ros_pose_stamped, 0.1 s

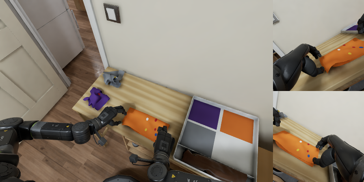R 427 -72 905, 42 23 -88, 90 6 44, 37, tips 15 21 125, 23 72 125, 6 73 125, -10 40 66, -21 39 59. L 432 142 897, 44 -27 -85, -88 6 -48, 37, tips 15 -21 124, 24 -72 126, 6 -73 125, -10 -41 66, -21 -39 60. Base. Camera 182 -123 1613, 50 31 -81, 47 -88 -5
right_pose: {position: {x: 0.4265, y: -0.0718, z: 0.9050}, orientation: {x: 0.647, y: 0.722, z: 0.231, w: 0.080}}
right_gripper: {position: 0.0365}
right_thumb: {thumb_x: 0.0150, thumb_y: 0.0210, thumb_z: 0.1245}
right_index: {index_x: 0.0233, index_y: 0.0721, index_z: 0.1249}
right_middle: {middle_x: 0.0062, middle_y: 0.0729, middle_z: 0.1253}
right_ring: {ring_x: -0.0097, ring_y: 0.0403, ring_z: 0.0659}
right_little: {little_x: -0.0210, little_y: 0.0393, little_z: 0.0595}
left_pose: {position: {x: 0.4322, y: 0.1417, z: 0.8973}, orientation: {x: -0.633, y: 0.725, z: -0.258, w: 0.082}}
left_gripper: {position: 0.0369}
left_thumb: {thumb_x: 0.0147, thumb_y: -0.0206, thumb_z: 0.1242}
left_index: {index_x: 0.0236, index_y: -0.0723, index_z: 0.1257}
left_middle: {middle_x: 0.0064, middle_y: -0.0726, middle_z: 0.1253}
left_ring: {ring_x: -0.0098, ring_y: -0.0407, ring_z: 0.0657}
left_little: {little_x: -0.0211, little_y: -0.0387, little_z: 0.0597}
base: {forward: 0.0000, left: 0.0000, turn_left: 0.000}

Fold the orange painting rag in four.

right_pose: {position: {x: 0.4342, y: -0.0681, z: 0.9152}, orientation: {x: 0.605, y: 0.767, z: 0.205, w: 0.056}}
right_gripper: {position: 0.0367}
right_thumb: {thumb_x: 0.0151, thumb_y: 0.0211, thumb_z: 0.1245}
right_middle: {middle_x: 0.0066, middle_y: 0.0738, middle_z: 0.1250}
right_little: {little_x: -0.0213, little_y: 0.0394, little_z: 0.0593}
left_pose: {position: {x: 0.4378, y: 0.1516, z: 0.9104}, orientation: {x: -0.629, y: 0.738, z: -0.235, w: 0.066}}
left_thumb: {thumb_x: 0.0147, thumb_y: -0.0209, thumb_z: 0.1239}
left_index: {index_x: 0.0239, index_y: -0.0729, index_z: 0.1260}
left_middle: {middle_x: 0.0064, middle_y: -0.0729, middle_z: 0.1253}
left_ring: {ring_x: -0.0099, ring_y: -0.0409, ring_z: 0.0652}
left_little: {little_x: -0.0208, little_y: -0.0386, little_z: 0.0598}
